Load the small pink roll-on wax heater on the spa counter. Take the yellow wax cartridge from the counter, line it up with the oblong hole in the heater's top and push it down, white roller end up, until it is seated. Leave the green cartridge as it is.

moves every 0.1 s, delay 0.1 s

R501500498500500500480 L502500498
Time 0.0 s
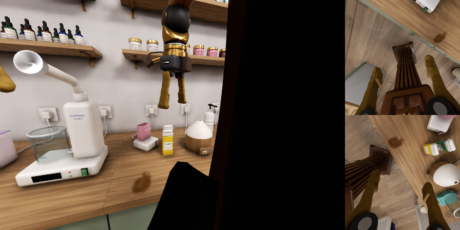C515 R499516336499600499550501587100e526404288 L431504278500600500550500587100e447421206

R502502504502502500500
R501508510504506501500
R499515517508512502500
R498522522512517504500
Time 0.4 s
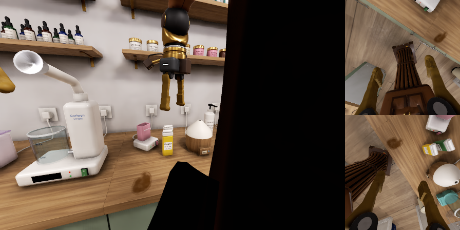C515 R499518339499600503554498584080e524405289 L431504279500600500550500587100e447422206

R497526525516522506500
R497528527518525508500
R497528529520527510500
R497527529520527511500
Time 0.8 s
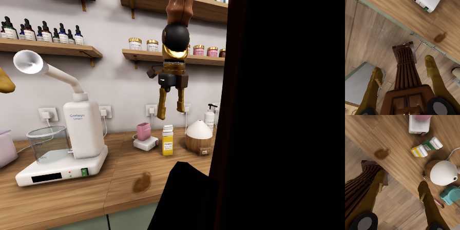C515 R497527347495598521574490566080e518409294 L431504279500600500550500587100e447422206

R497527530520527513500
R498527530519527515500
R499528530519526516500
R500529530518524516500
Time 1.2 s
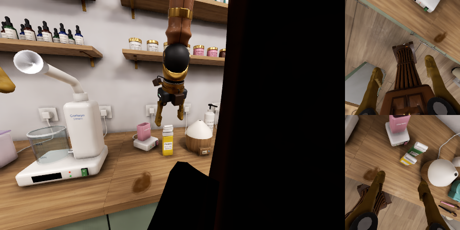C515 R495536357490590543591491540080e516415306 L431504279500600500550500587100e447421206

R500529528515520514500
R499526524511514511500
R499520517507509507500
R500511509504504504500
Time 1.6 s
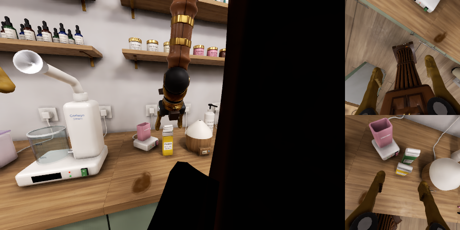C515 R494545365488582556598499522080e516425320 L431504279500600500550500587100e447421206

hold
hold
hold
hold
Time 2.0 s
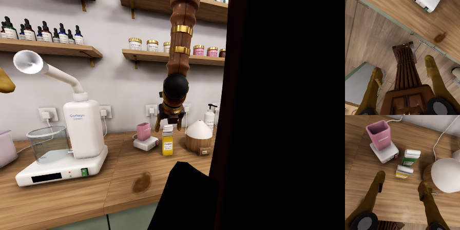C515 R494546366488581558598500520080e516427322 L431504279500600500550500587100e447421206

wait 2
R504499500
R505498500
hold
R505499500
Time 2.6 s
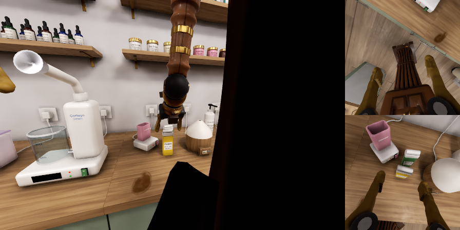C515 R494546366488581558598500520080e517427322 L431504279500600500550500587100e447422206

hold
hold
hold
R503507507
R502515514
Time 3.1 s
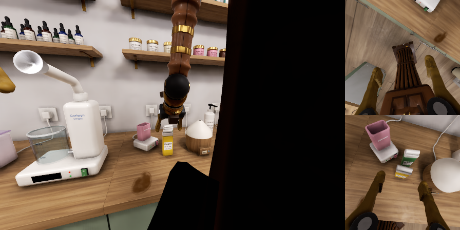C515 R494546366488581558598500520080e517427323 L431504279500600500550500587100e447422206

R501525522
R500531525500501500500
R500530523
R500525519
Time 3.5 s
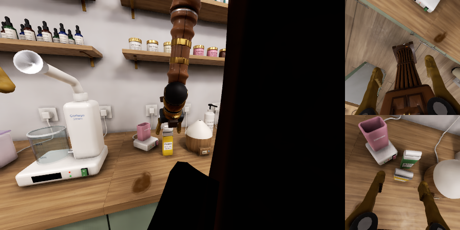C515 R494554372488581558598500520080e515436329 L431504279500600500550500587100e447421206

R501515512
hold
R503502502
R503500500500500500460
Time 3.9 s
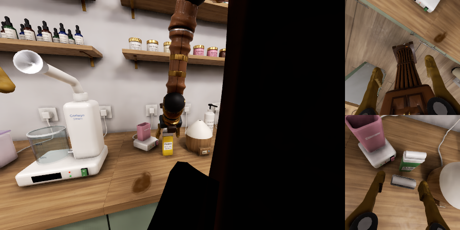C515 R493559376488581558598500520080e515440332 L431504279500600500550500587100e447421206

R503499500500500500460
R503499500500500500460
R504499500500500500460
R504499500501500500490
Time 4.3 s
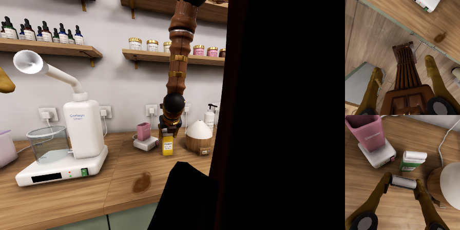C515 R493559376488581557598501520049e515440332 L431504279500600500550500587100e447422206

R504499500501500500490
R503499500500500499490
hold
hold
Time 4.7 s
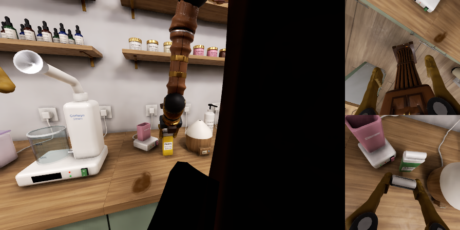C515 R493559376488581557598500520049e515440332 L431504279500600500550500587100e447422206

hold
hold
hold
hold
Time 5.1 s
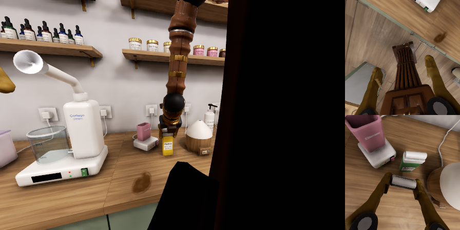C515 R493559376488581557598500520049e515440332 L431504279500600500550500587100e447422206

R503490499
R503479499
R501463499500496500500
R500451498500492500500
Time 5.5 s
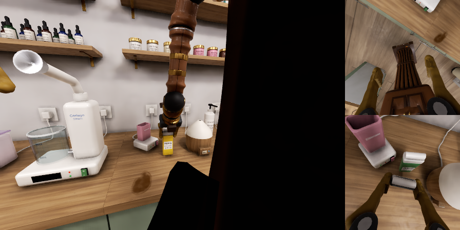C515 R493556376488581557598500520049e516435329 L431504279500600500550500587100e447421206

R497440497499485499500
R493434497498478499500
R485432499497472498500
R476435504498469499500
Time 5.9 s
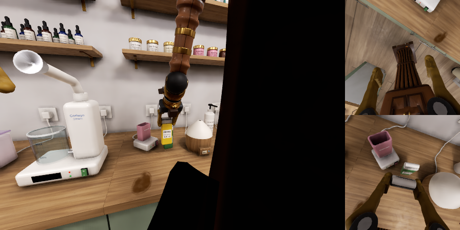C515 R490538375479582553593500537049e526421319 L431504279500600500550500587100e447422206

R463445512499467499500
R451457520500466500500
R444473530501466502500
R444486538502469503500
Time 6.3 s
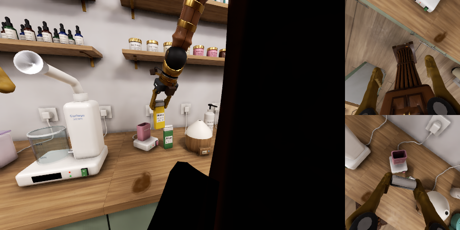C515 R478522379463584540574500567049e534418318 L431504279500600500550500587100e447422206

R452499541503474503500
R463507541503480503500
R475512535502488503500
R484513527502494502500
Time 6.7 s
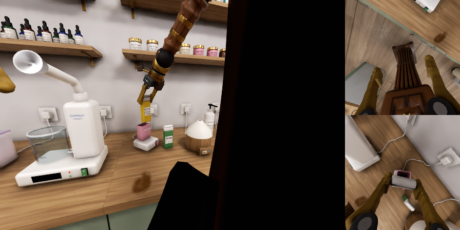C515 R462521392451582529552500586049e535431331 L431504279500600500550500587100e447421206

R492510517
hold
hold
hold
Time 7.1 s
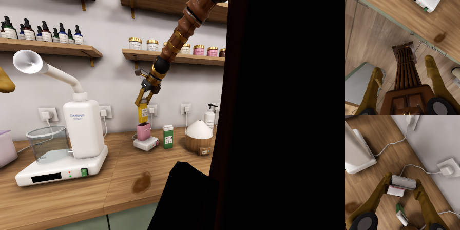C515 R458525398449581528549500587049e534436334 L431504279500600500550500587100e447421206

hold
hold
hold
hold
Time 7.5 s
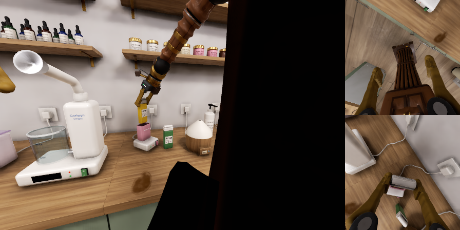C515 R458525398449581529549500587049e534436335 L431504279500600500550500587100e447421206

R502497498
hold
hold
R502498499
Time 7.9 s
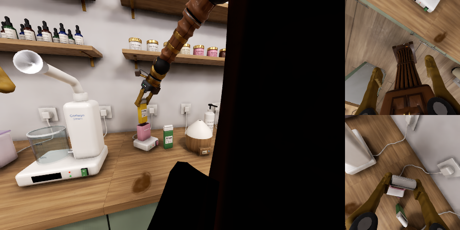C515 R458525398449581529549500587049e534436334 L431504279500600500550500587100e447422206

hold
hold
hold
R504499498
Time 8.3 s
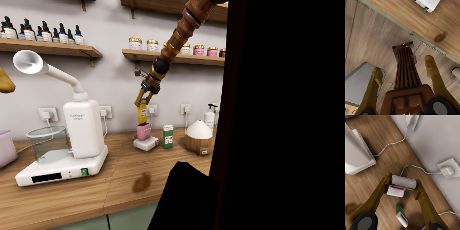C515 R458525398449581529549500587049e533436334 L431504279500600500550500587100e447421206

R505501498500501501500
R506504498
R505507498
R504513498
